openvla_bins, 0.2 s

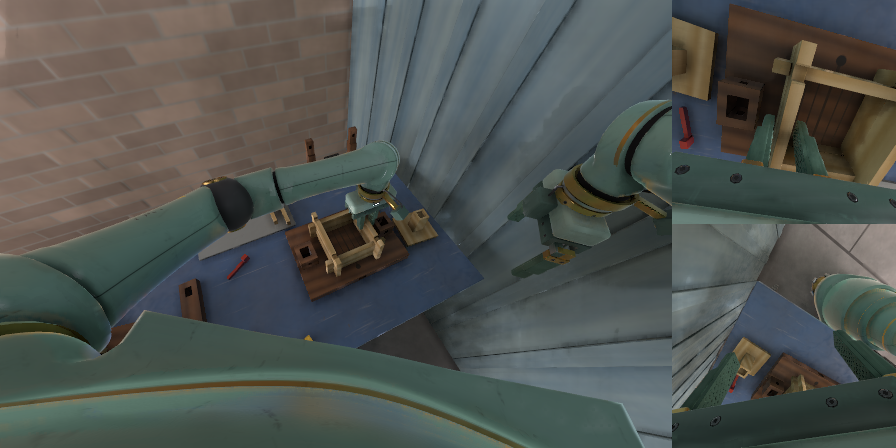R 328 31 401, 0 54 84, -34 79 -51, 110. L 81 -5 609, 0 55 83, -91 35 -23, 23. Base. Camera 615, 0 -55 -84

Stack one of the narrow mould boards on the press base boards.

128 128 128 128 128 128 255 128 126 123 128 128 128 54 128 128 128
